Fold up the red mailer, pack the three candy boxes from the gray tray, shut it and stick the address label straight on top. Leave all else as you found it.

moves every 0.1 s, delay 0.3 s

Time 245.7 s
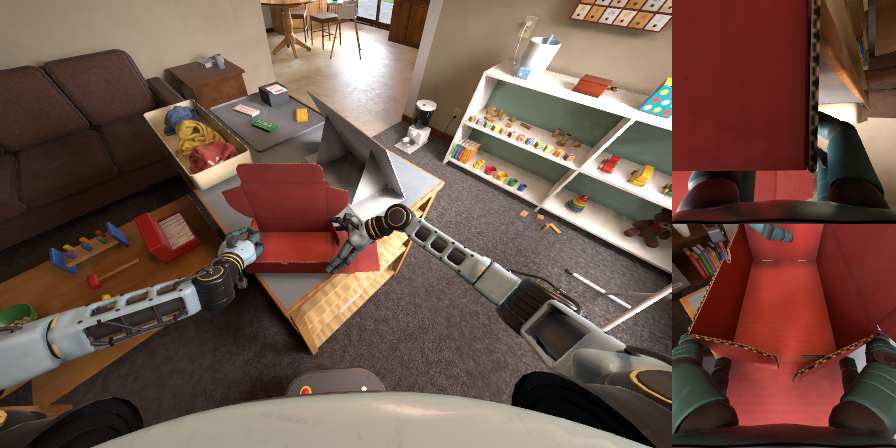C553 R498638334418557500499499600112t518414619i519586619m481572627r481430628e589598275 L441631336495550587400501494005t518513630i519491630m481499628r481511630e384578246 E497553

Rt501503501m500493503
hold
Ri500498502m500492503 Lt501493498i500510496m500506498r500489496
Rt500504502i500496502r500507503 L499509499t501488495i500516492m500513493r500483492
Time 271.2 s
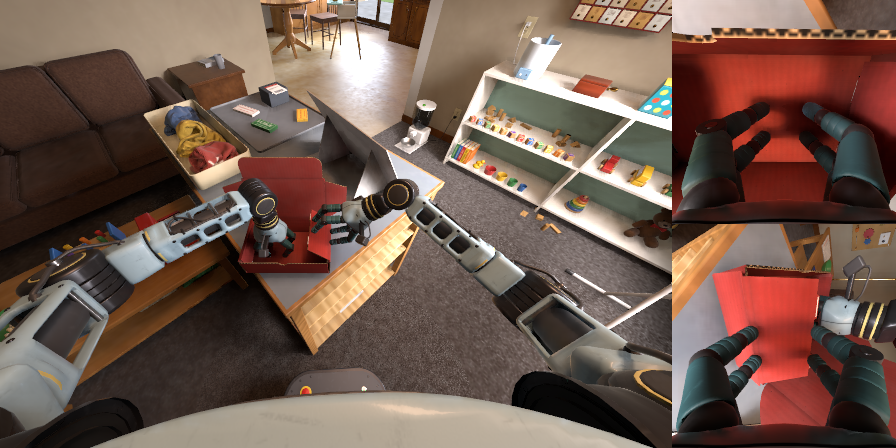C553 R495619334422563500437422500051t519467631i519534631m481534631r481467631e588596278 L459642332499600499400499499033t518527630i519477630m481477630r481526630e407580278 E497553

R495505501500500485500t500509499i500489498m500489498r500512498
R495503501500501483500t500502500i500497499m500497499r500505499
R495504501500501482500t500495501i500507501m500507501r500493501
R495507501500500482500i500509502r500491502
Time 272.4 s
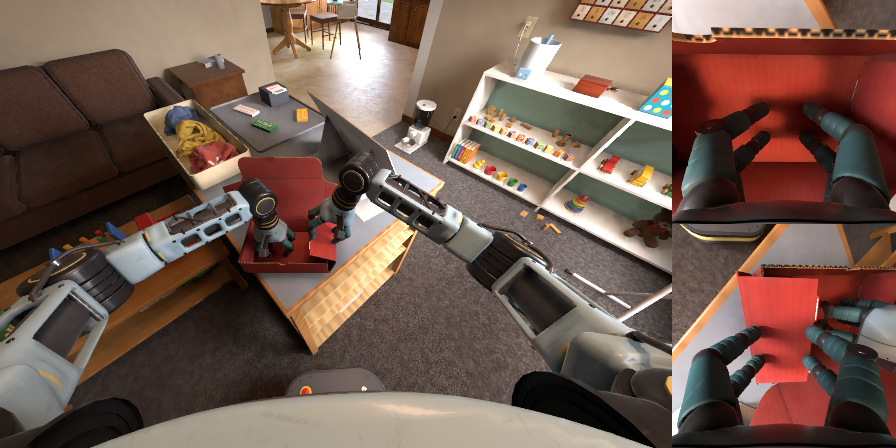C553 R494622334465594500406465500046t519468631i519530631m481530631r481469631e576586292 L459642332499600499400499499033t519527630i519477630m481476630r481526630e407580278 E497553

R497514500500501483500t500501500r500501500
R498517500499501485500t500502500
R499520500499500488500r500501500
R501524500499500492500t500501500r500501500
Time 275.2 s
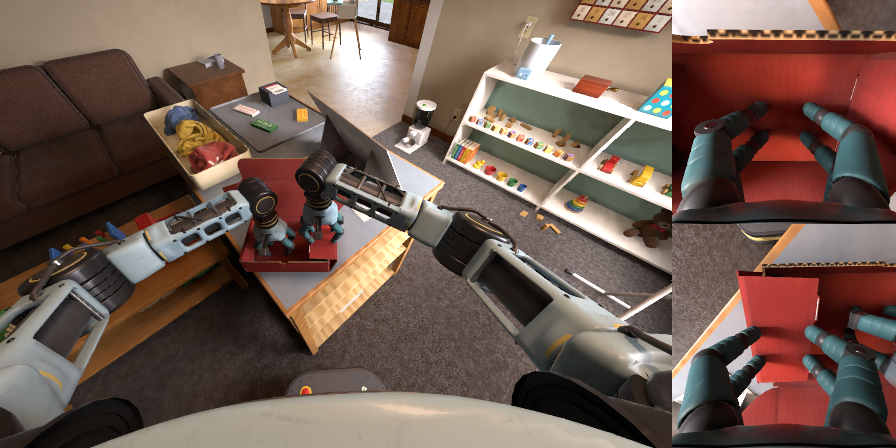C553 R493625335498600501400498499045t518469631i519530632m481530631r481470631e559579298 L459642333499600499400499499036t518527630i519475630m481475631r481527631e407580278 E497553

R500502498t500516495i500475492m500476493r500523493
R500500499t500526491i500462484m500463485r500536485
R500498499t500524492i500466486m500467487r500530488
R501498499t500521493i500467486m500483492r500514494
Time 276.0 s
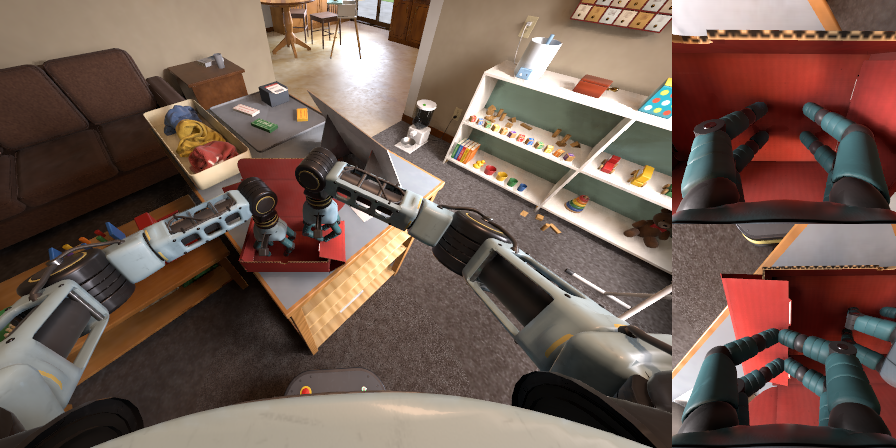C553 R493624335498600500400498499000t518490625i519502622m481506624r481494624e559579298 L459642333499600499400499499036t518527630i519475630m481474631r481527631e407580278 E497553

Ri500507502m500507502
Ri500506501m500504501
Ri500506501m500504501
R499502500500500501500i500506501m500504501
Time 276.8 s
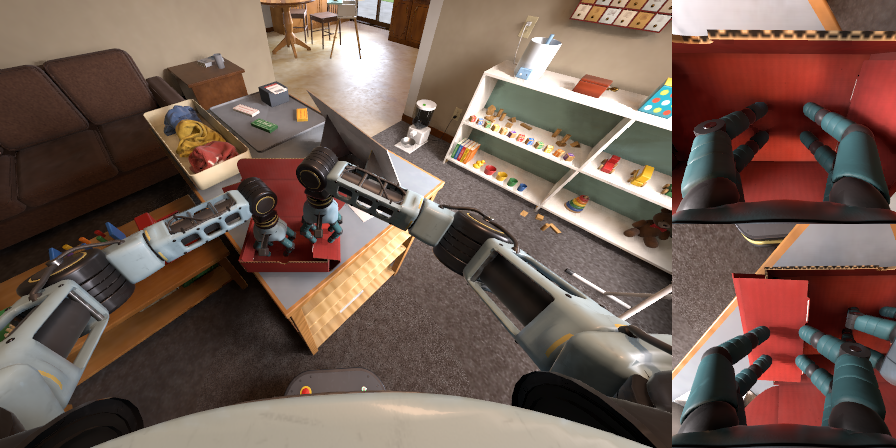C553 R493624335497600500400497499030t518478631i519524631m481521631r481478631e560579298 L459642333499600499400499499036t518527630i519475630m481475631r481527631e407580278 E497553

R505503500499500520500m500502501
R505504499500500521500m500499500
R506503499500500521500m500497499
R507502499500500521500
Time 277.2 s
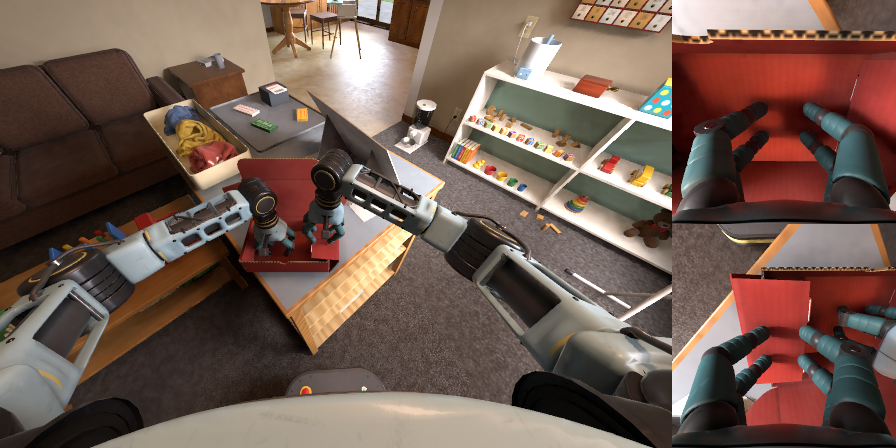C553 R493624335482598500402482499029t518478631i519523631m481525632r481478631e565582296 L459642333499600499400499499036t518527630i519475630m481475631r481527631e407580278 E497553

R508500499499500521500t500498501
R510499500500500522500
R511497500500500522500t501497501r500497501
R512497500500500522500t501497500
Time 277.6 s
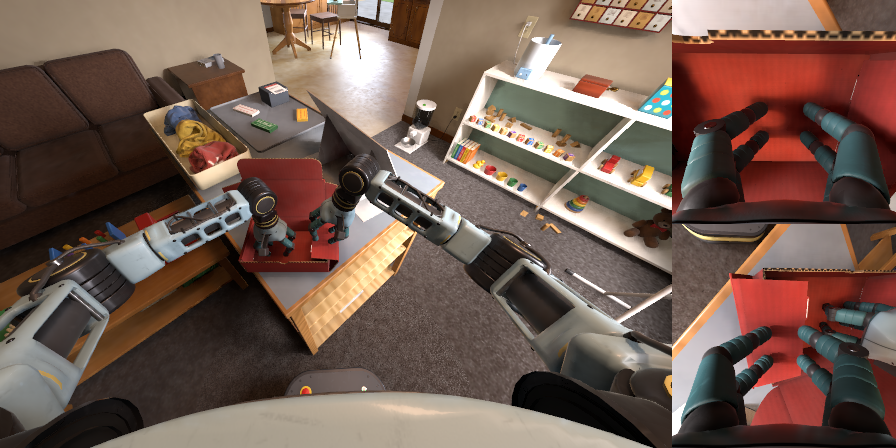C553 R494623335460592500408460499026t518480631i519522631m481523631r481480630e575587291 L459642333499600499400499499036t518527630i519475630m481475631r481527631e407580278 E497553

R512498500500500521500
R512500500500500521500t500498500
R512501500500500521500
R513502500500500521500
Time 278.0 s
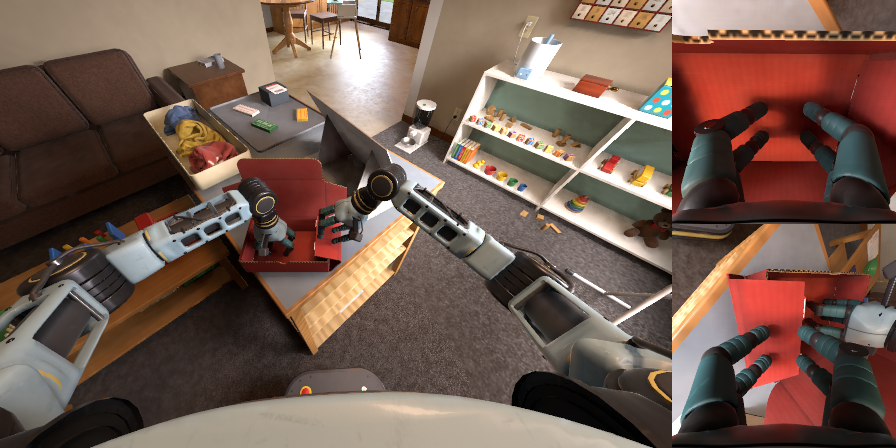C553 R498621335439579499421439499028t519478631i519522631m481522631r481478631e585592285 L459642333499600499400499499036t518527630i519475630m481475631r481527631e407580278 E497553

R513503500500500521500
R514504500500500519500t500500501
R516507500500500517500
R516510500500500512500
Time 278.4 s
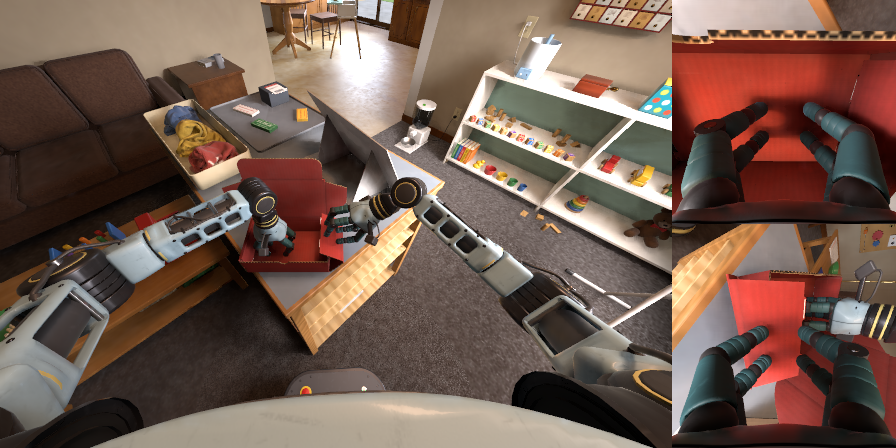C553 R501620335422563499437422499029t519477631i519522631m481522631r481478631e591596277 L459642333499600499400499499036t518527630i519475630m481475631r481527631e407580278 E497553

R515513500499501506500
R513513500499500500500t499499500
R509513500500500495500
R506511500500500494500
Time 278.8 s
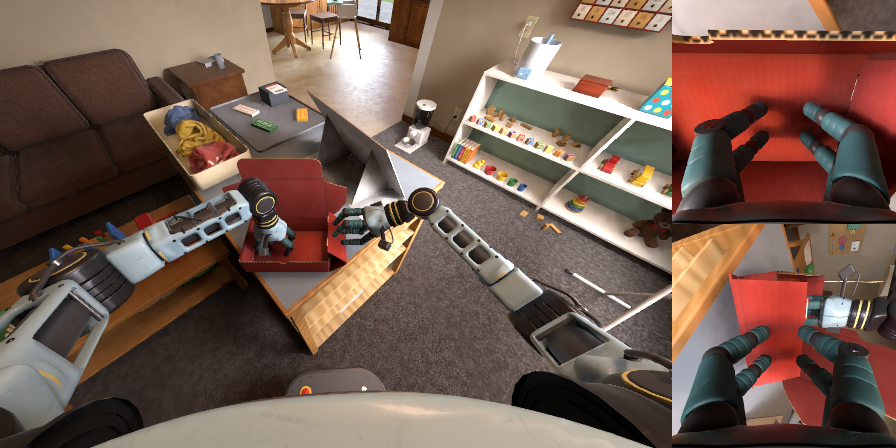C553 R507622335412548499452412499028t519478632i519522631m481522631r481477631e594599270 L459642333499600499400499499036t518528630i519475630m481475631r481527631e407580278 E497553

Rt500499500r500499500
Rr500499500
R499502500500500499500
Rr500500501
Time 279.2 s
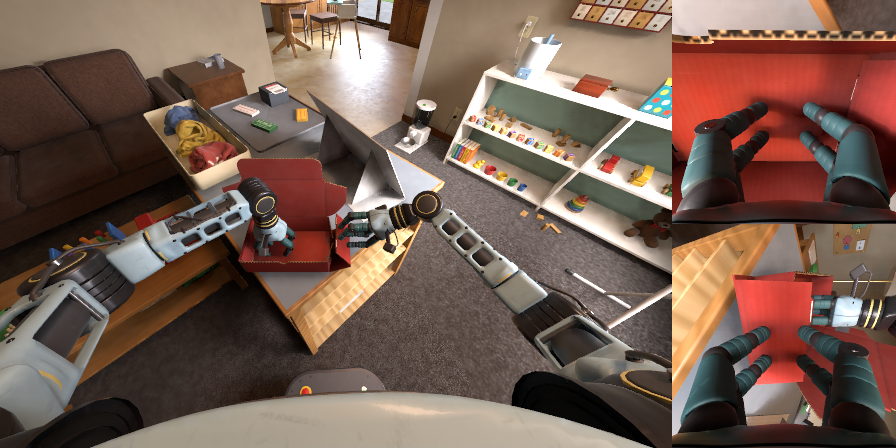C553 R510625335414552499448414499028t518478631i519522631m481522631r481478631e595599269 L459642333499600499400499499036t518528630i519476630m481475631r481527631e407580278 E497553

Rr500501500
Rr500501500
R498502500500500499500r500499500
R496502500500500497500r500499500
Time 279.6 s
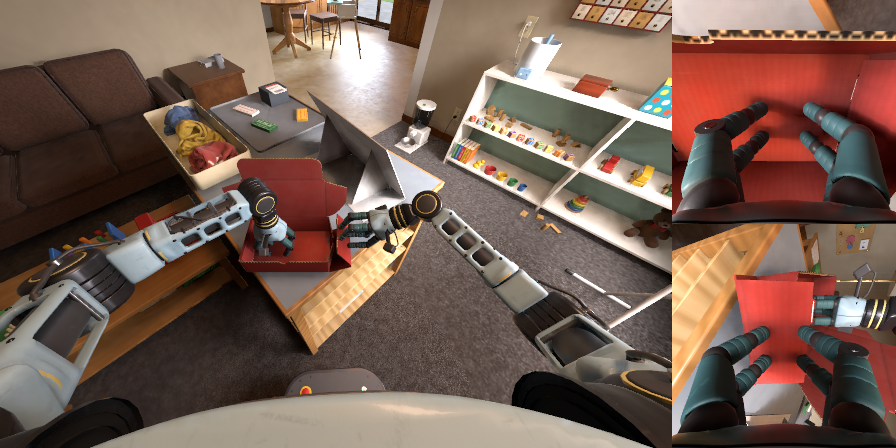C553 R510625335415553499447415499028t518478631i519522631m481522631r481478631e595599269 L459642333499600499400499499036t518528630i519476630m481475631r481527631e407580278 E497553

R493501500500500495500
R491501499500500493500
R490500499500500492500
R489500499500500491500
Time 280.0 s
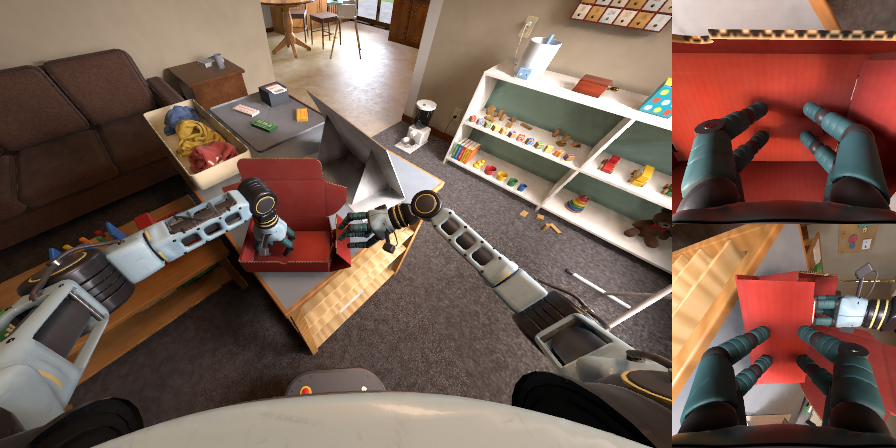C553 R510626335416554499446416499028t518478631i519522631m481522631r481478631e595599270 L459642333499600499400499499036t518528630i519476630m481475631r481527631e407580278 E497553

R489499499500500490500t501500500
R489498499500500490500e496491515
R489497500500500491500
R490497500500500491500
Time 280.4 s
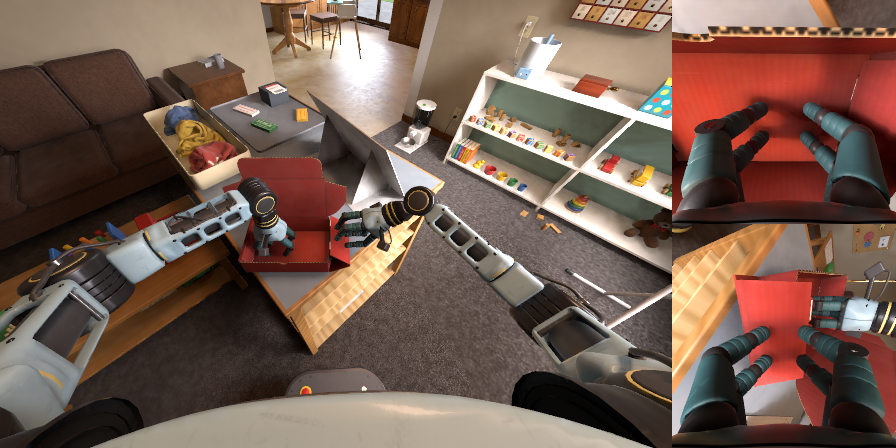C553 R507625335422562499438422499028t518478631i519522631m481522631r481478631e594597272 L459642333499600499400499499036t518528630i519476630m481475631r481527631e407580278 E497553

R490497500500500492500t500499500
R490497500500500492500r500498500
R491498500500500494500
R492499500500500495500
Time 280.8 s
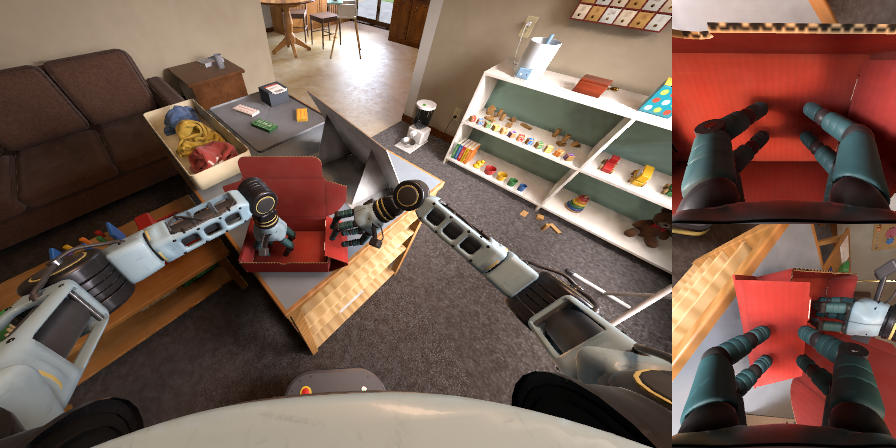C553 R504624334429570499430429499028t519478631i519522631m481522631r481478631e593595277 L459642333499600499400499499036t518528630i519476630m481475631r481527631e407580278 E497553

hold
R497501500r500499501
Rt499499501
hold
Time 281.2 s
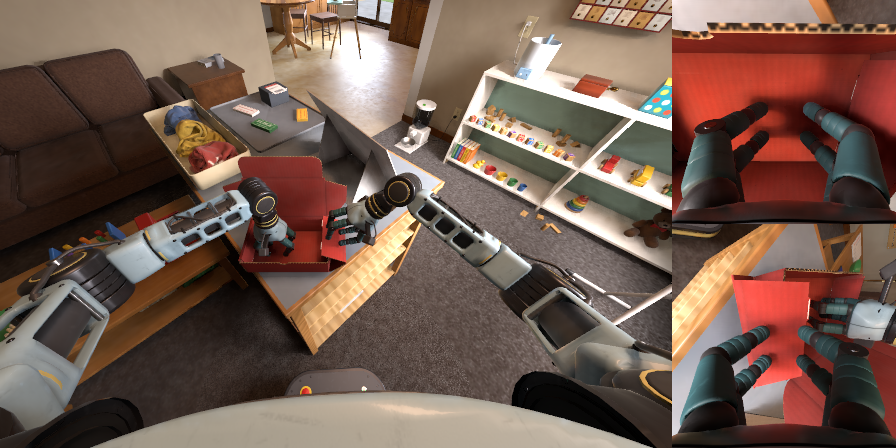C553 R502623334434575499425434499028t519478631i519522631m481522631r481478631e590593280 L459642333499600499400499499036t518528630i519476630m481475631r481527631e407580278 E497553

hold
R499502500500500500500
R499502500500500501500
R500502500500500504500
R502501500500500508500
R505500500500500513500
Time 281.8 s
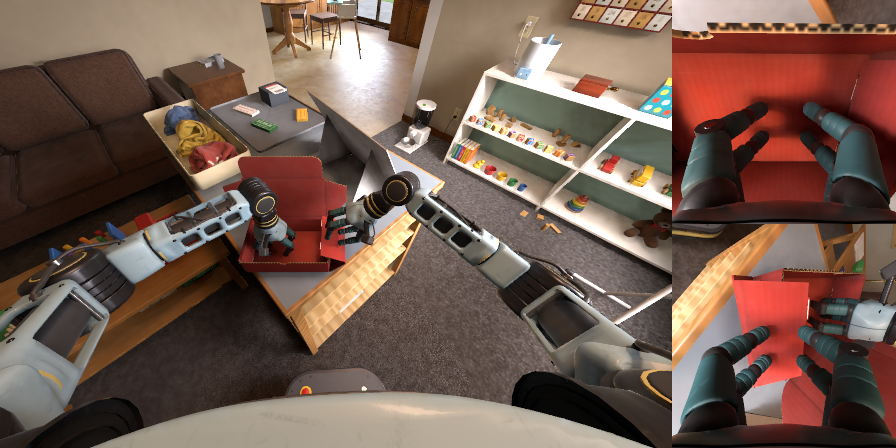C553 R502623334435576499424435499028t518478631i519522631m481522631r481478631e590593281 L459642333499600499400499499036t518528630i519476630m481475631r481527631e407580278 E497553

R507499500500500516500t501500500r500500501
R507499500500500518500r500500501
R508499500500500519500r500500499
R508499500500500519500r500499500
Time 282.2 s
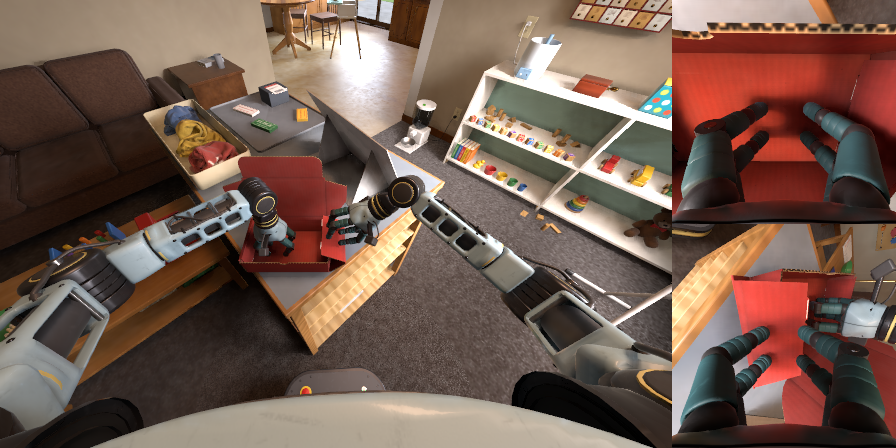C553 R503622334428569499431428499028t518478631i519522631m481522631r481477631e591594278 L459642333499600499400499499036t518528630i519476630m481475631r481527631e407580278 E497553

R509499500500500519500
R511498500500500516500t499500500
R513498501500501512500
R513499500
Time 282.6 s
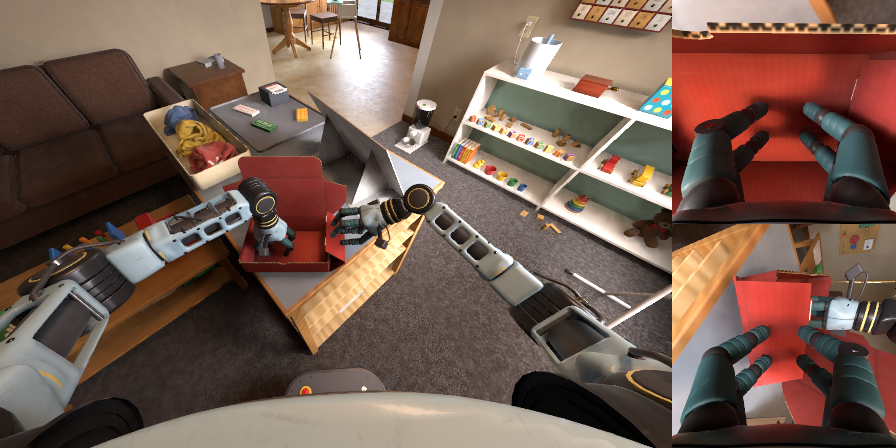C553 R505621334415553499447415499028t519478631i519522631m481522631r481478631e594597272 L459642333499600499400499499036t518528630i519476630m481475631r481527631e407580278 E497553

R512502500
R511506500500500500500
R510510500500500498500r500501500
R509514500500500497500
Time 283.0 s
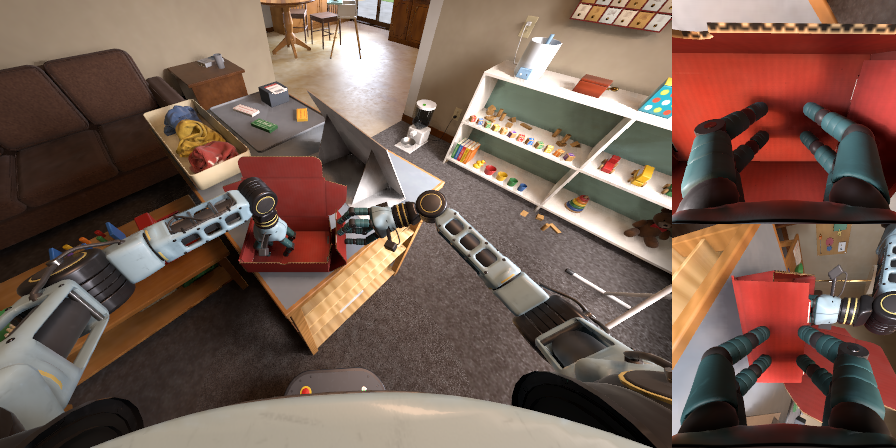C553 R509620334409542499458409500028t518478631i519522631m481522631r481477632e595600268 L459642333499600499400499499036t518528630i519476630m481475631r481527631e407580278 E497553

R507517500500500497500
R505517500
R503514500500500498500
R501509500
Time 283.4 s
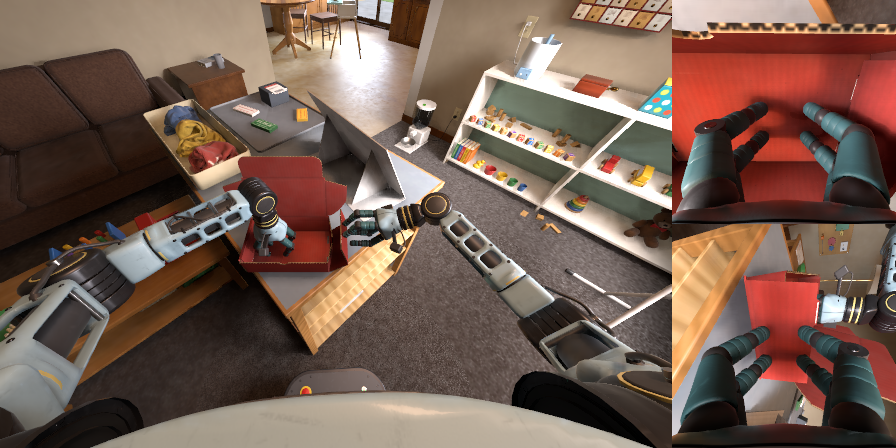C553 R513623334410543499457410499028t518478631i519522631m481522631r481478632e597599267 L459642333499600499400499499036t518528630i519476630m481475631r481527631e407580278 E497553

hold
hold
hold
R497502500500500502500t500497500i500503500m500503501r500497500
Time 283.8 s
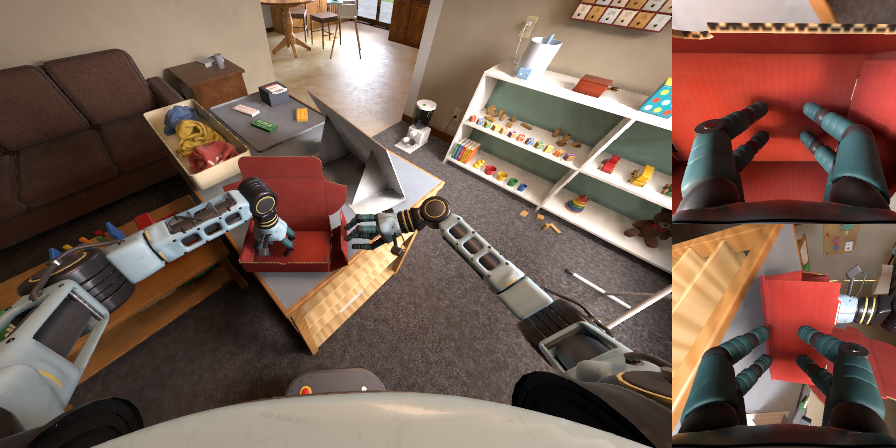C553 R514627334411545499455411500028t518478631i519522631m481522631r481478632e596600266 L459642333499600499400499499036t518528630i519476630m481475631r481527631e407580278 E497553

R494503500500500503500t500488499i500514499m500512500r500488499
R489504500500500506500t500489500i500516499
R486505500500500507500i500510500
R483505500500500507500i500503500m500506500r500496500
R482503500i500499500
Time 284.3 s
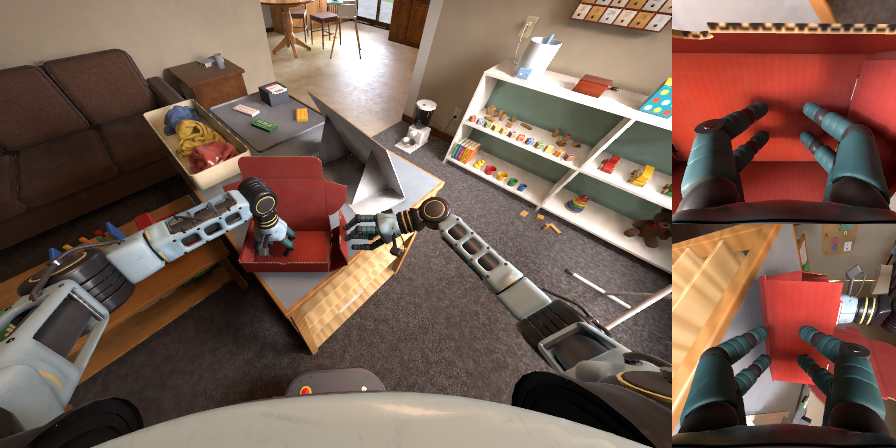C553 R513627334410544499456410500036t518474631i519526631m481525631r481475631e596600266 L459642333499600499400499499036t518528630i519476630m481475631r481527631e407580278 E497553

R482500500500500499500m500503500
R483497500500500494500
R483495500500500489500
R483494500500500485500
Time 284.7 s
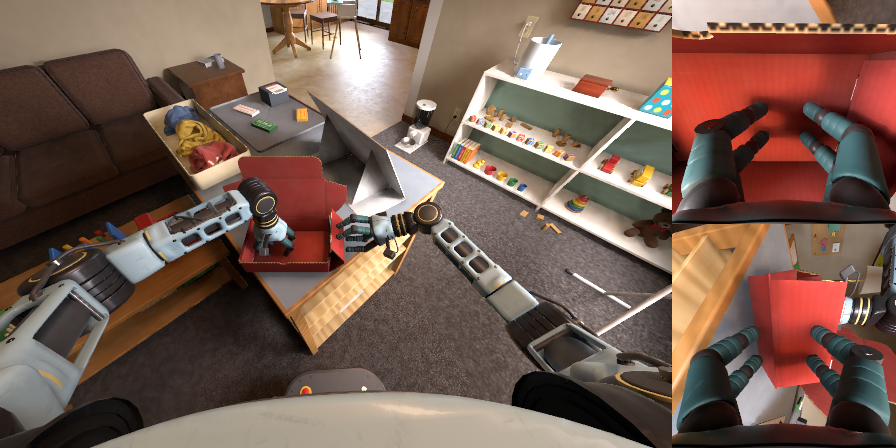C553 R508628334407537499463407500052t518467631i519535631m481534631r481467631e592603266 L459642333499600499400499499036t518528630i519476630m481475631r481527631e407580278 E497553

R483495500500500482500m500499500
R484496500500500480500m500498500
R484497500500500480500
R485498500500500480500
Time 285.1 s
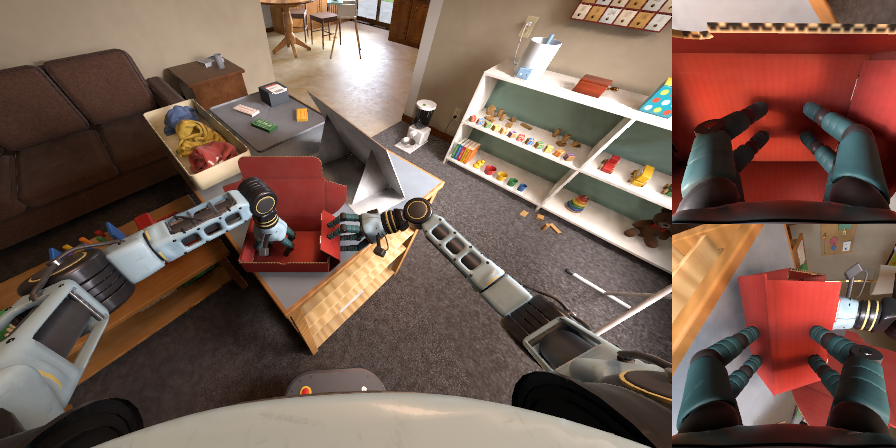C553 R503627334411546499454411500052t518466631i519534631m481536631r481466631e591601269 L459642333499600499400499499036t518528630i519476630m481475631r481527631e407580278 E497553

R485500500500500480500
R487500500500500480500t501500499
R488501500500500483500
R491501500500500486500
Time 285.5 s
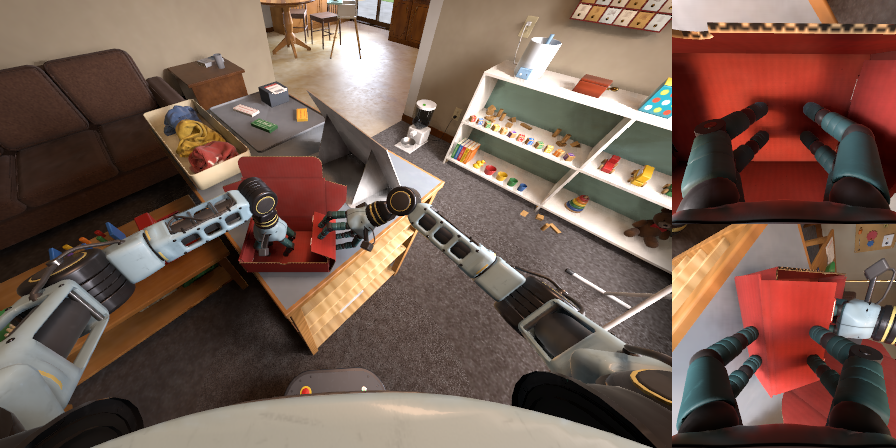C553 R498626334424564499436424499052t518466631i519534631m481535631r481466631e589597277 L459642333499600499400499499036t518528630i519476630m481475631r481527631e407580278 E497553

hold
hold
hold
Rt500500501
